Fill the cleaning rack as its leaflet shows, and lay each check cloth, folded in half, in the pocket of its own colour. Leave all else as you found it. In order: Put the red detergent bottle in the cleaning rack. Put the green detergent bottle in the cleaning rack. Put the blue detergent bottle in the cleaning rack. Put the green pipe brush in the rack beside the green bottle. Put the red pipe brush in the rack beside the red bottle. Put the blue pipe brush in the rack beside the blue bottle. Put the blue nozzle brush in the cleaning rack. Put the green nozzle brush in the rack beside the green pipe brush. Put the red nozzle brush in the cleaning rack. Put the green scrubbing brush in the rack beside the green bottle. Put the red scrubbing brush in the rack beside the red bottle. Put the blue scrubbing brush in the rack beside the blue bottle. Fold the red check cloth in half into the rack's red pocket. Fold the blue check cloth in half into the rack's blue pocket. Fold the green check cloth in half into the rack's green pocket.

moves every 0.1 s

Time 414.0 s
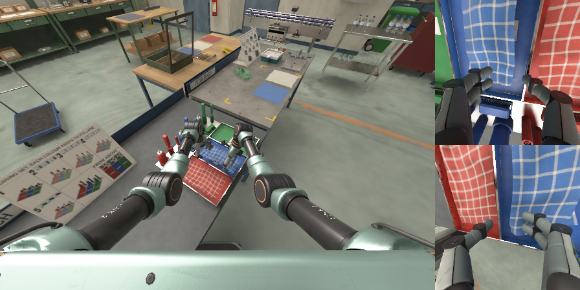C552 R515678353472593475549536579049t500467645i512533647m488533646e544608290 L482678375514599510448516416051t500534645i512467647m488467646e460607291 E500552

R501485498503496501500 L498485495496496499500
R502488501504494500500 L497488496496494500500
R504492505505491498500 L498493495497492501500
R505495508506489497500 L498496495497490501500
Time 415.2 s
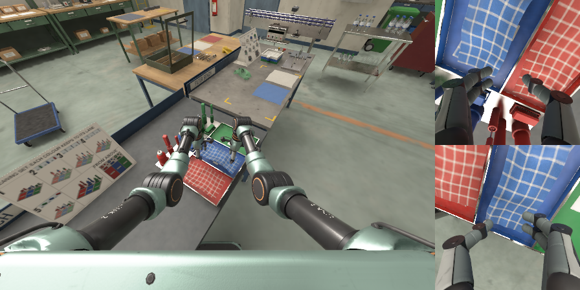C552 R522673363488599489514513598049t500467645i512533647m488533646e542607291 L478674369508600501486502401051t500534645i512467647m488467646e461607290 E500552

R506499508506490498500 L497498494497491501500
R506499507506491498500 L498498495497491501500
R506498506505493498500 L498498496497492501500
R504498503503495498500 L498498497498495501500
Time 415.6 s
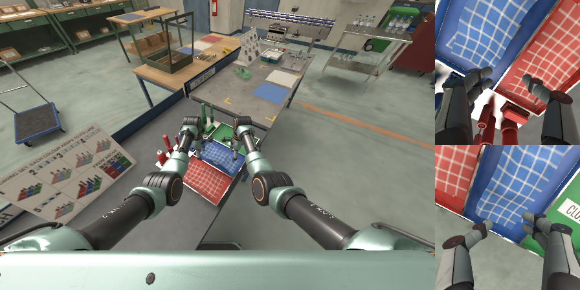C552 R524673367492600495502505600049t500467645i512533647m488533646e542607291 L477673368507600497498497400051t500534645i512467647m488467646e460607291 E500552

R503499502502496499500 L499498497499497500500
L500499498500498500500
hold
L500499498
hold
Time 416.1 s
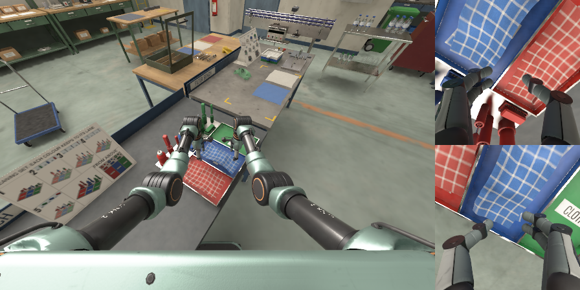C552 R525673368493600496500504600049t500467645i512533647m488533646e542607291 L477673368507600497501497400051t500534645i512467647m488467646e460607291 E500552

R500499499501500500500t500495500i500504500m500505500
R501500503503500500500t500490500i500509500m500509500
R503501507504501500500
R506502512507502500500
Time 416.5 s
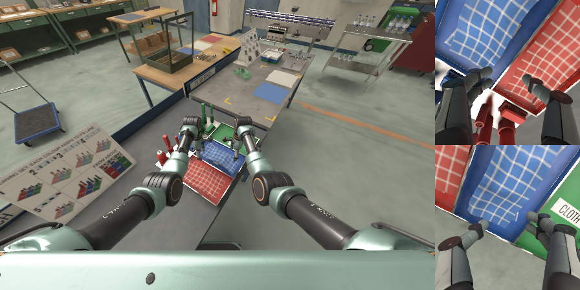C552 R526674370493600501500499600065t500458645i512540647m488540646e543607291 L477673368507600497501497400051t500534645i512467647m488467646e460607291 E500552

R507502516509502501500
R508503517510502501500
R508503517510502501500m500501500
R508503517510502501500
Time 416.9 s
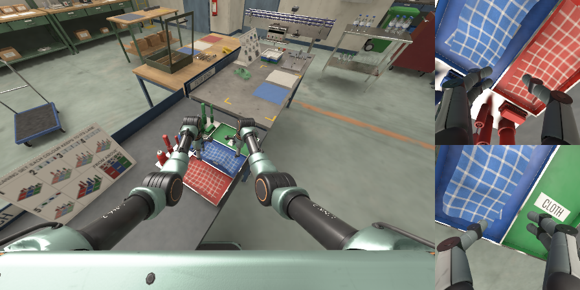C552 R529676378492599515504485599067t500457645i512541647m488541646e545608291 L477673368507600497501497400051t500534645i512467647m488467646e460607291 E500552

R507504517510502501500
R506509515508502501500
R505514511507501500500
R503513506
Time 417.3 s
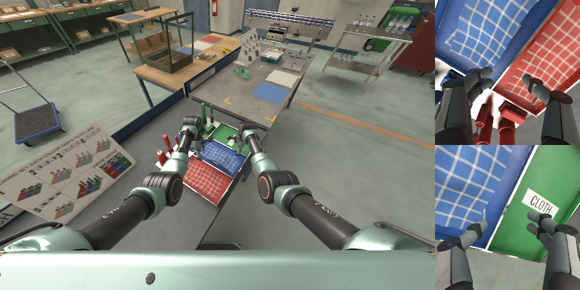C552 R531681385491596526506475597068t500457645i512541647m488542646e547607292 L477673368507600497501497400051t500534645i512467647m488467646e460607291 E500552

R501510500
R500504499
R500501498
hold
hold
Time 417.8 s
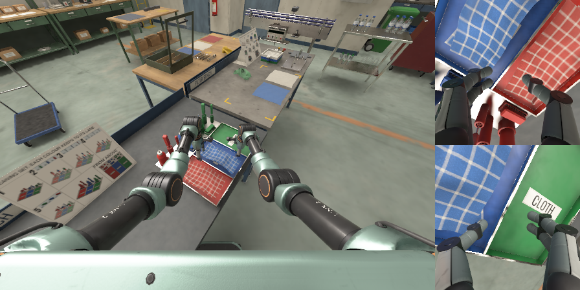C552 R532683385491596526506474596068t500457645i512541647m488542646e548606293 L477673368507600497501497400051t500534645i512467647m488467646e460607291 E500552

R500500497
R499501497
R499502497
R499502498
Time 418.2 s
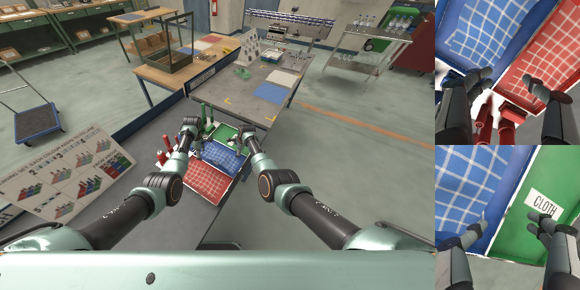C552 R531684385491596526506474596068t500457645i512541647m488542646e547606293 L477673368507600497501497400051t500534645i512467647m488467646e460607291 E500552

hold
hold
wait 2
R500500498
hold
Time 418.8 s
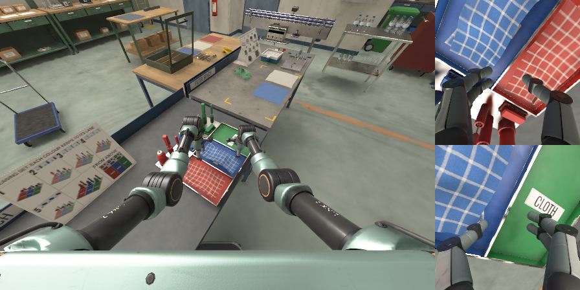C552 R531685385491596526506474596068t500457645i512541647m488542646e547606294 L477673368507600497501497400051t500534645i512467647m488467646e460607291 E500552

R500500498
R501500498
R501500498
R501500498
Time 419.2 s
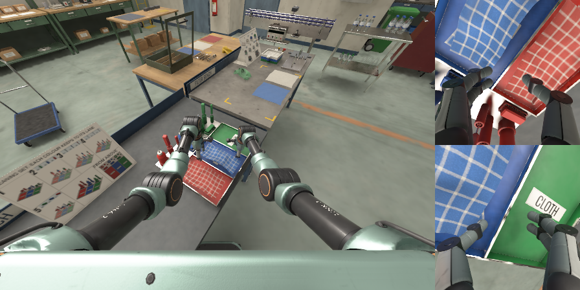C552 R531686385491596526506474596068t500457645i512541647m488542646e548606294 L477673368507600497501497400051t500534645i512467647m488467646e460607291 E500552

R501500497
R503500495
R505501494t500500501
R506500493
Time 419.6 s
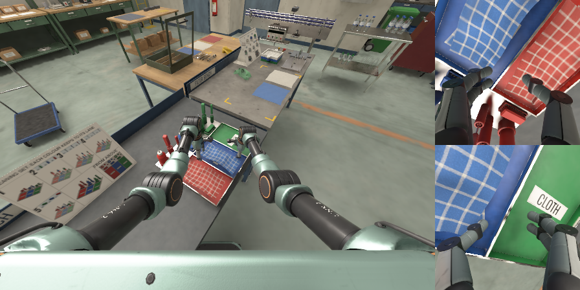C552 R533686384491596526506474596066t500458645i512541647m488542646e548607293 L477673368507600497501497400051t500534645i512467647m488467646e460607291 E500552

R507500493
R507501492
R508501493t500498500
R507501492t500497500
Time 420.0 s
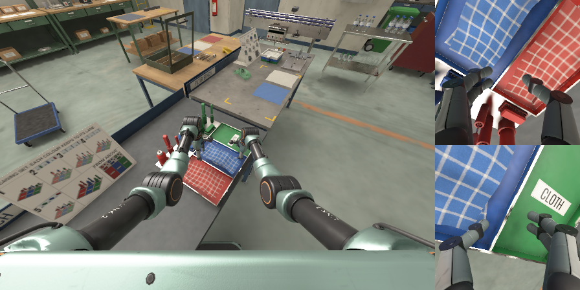C552 R535686382491596526506474596066t500459646i512541647m488542646e549611289 L477673368507600497501497400051t500534645i512467647m488467646e460607291 E500552

R507501493
R506500494
R505500495t500496500
R503501496
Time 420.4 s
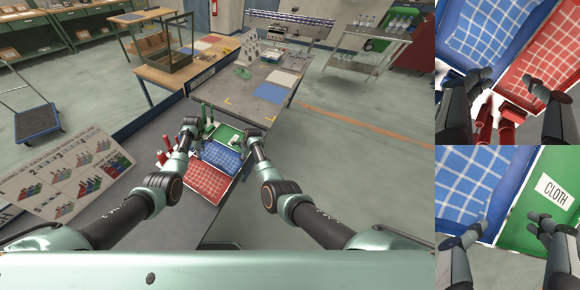C552 R538686380491596526506474596067t500457645i512541647m488542646e550613287 L477673368507600497501497400051t500534645i512467647m488467646e460607291 E500552

hold
hold
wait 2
R501495498
R501489497
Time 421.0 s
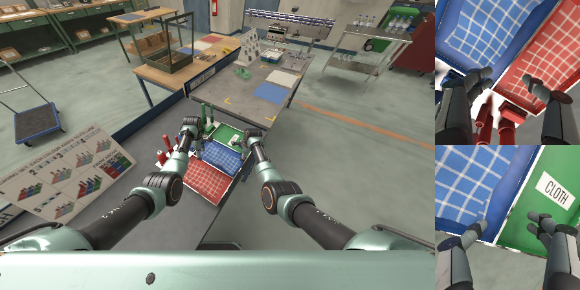C552 R538685380491596526506475597069t500456645i512541647m488542646e550613286 L477673368507600497501497400051t500534645i512467647m488467646e460607291 E500552

R499482498500500500500t500500501
R496478496499500500500t500502500
R493478492495499500500
R489481488492499500500
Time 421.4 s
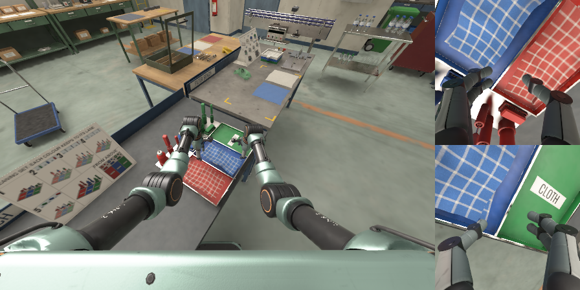C552 R537677378491597523505477597068t500456646i512541647m488542646e549614285 L477673368507600497501497400051t500534645i512467647m488467646e460607291 E500552

R486486487491498499500
R485493487490498499500
R485497487490498499500
R485498487491498499500
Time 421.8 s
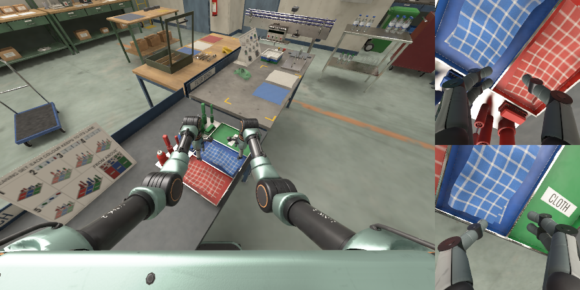C552 R531674372492599509502491600068t500457646i512541647m488542646e545611288 L477673368507600497501497400051t500534645i512467647m488467646e460607291 E500552

R486498488492498499500
R488499490493499500500
R491499492494499500500
R494499494496499500500
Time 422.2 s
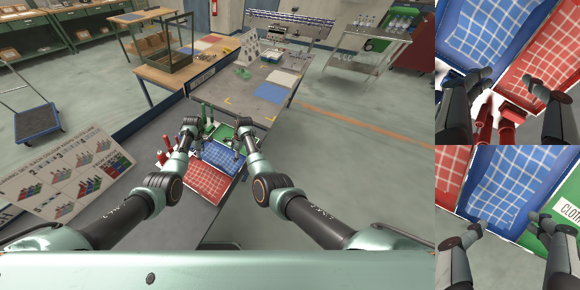C552 R526674368493600498500502600068t500457646i512541647m488542646e543608291 L477673368507600497501497400051t500534645i512467647m488467646e460607291 E500552

R498498497
hold
hold
R500499498
hold
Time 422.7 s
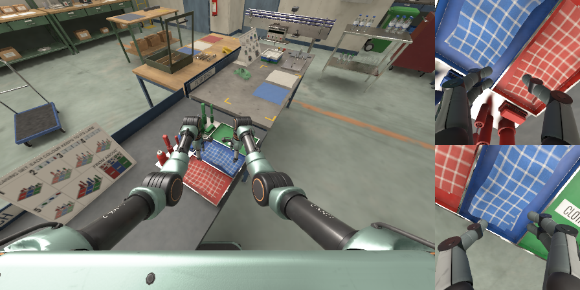C552 R525674368493600497500503600068t500457646i512541647m488542646e542607291 L477673368507600497501497400051t500534645i512467647m488467646e460607291 E500552

B498501502
B494503507
B487507514
B480511522
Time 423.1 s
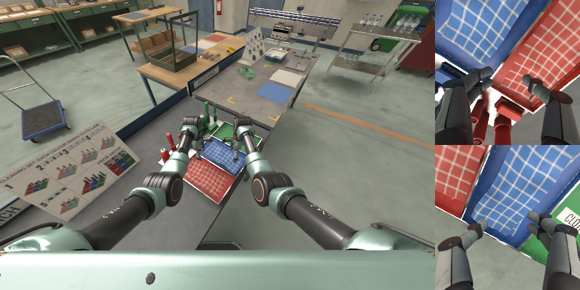C552 R524674367492600497500503600068t500457646i512541647m488542646e542607290 L477674367507600497501496400051t500534645i512467647m488467646e460607290 E500552

B473515530
B467518538
B460521545
B456523549
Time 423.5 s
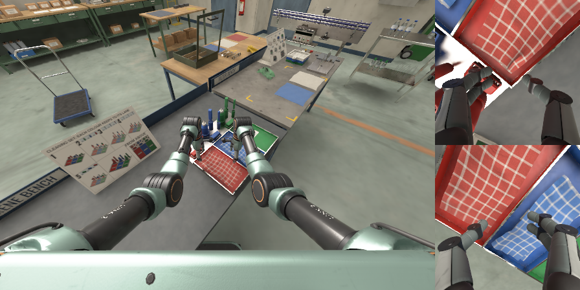C552 R525674367493600497500503600068t500457646i512541647m488542646e545608291 L477674367507600497501497400051t500534645i512467647m488467646e463607293 E500552

B450526555
B445528560
B442529565
B438530569
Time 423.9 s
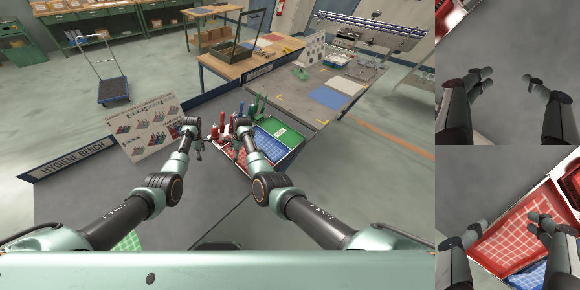C552 R525674367493600497500503600068t500457646i512541647m488542646e542607289 L477674367507600497501497400051t500534645i512467647m488467646e460607289 E500552

B438531569
B435532571
B434532573
B434532573
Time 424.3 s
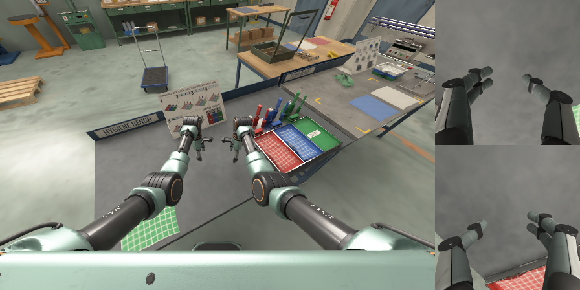C552 R525674367493600497500503600068t500457646i512541647m488542646e547607292 L477674367507600497501497400051t500534645i512467647m488467646e465607294 E500552

R501498497500500500500 B436531571
B439530568
B440530567
B445528562
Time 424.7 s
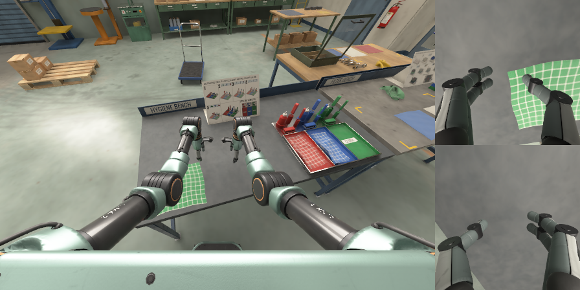C552 R525674368493600497500503600068t500457646i512541647m488542646e547607293 L478673368507600497501497400051t500534645i512467647m488467646e465607295 E500552

B447527560
B451525554
B457522547
B463520542
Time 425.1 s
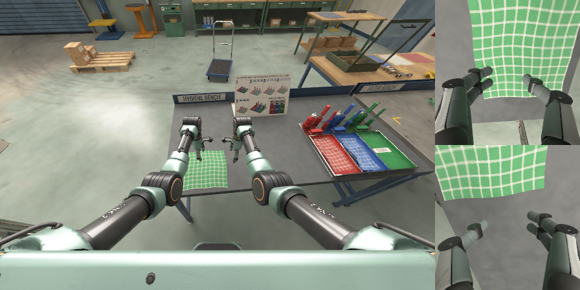C552 R525674368493600497500503600068t500457646i512541647m488542646e546607293 L478673368507600497501497400051t500534645i512467647m488467646e463607294 E500552

B471516534
B477512526
B484509518
B490506511
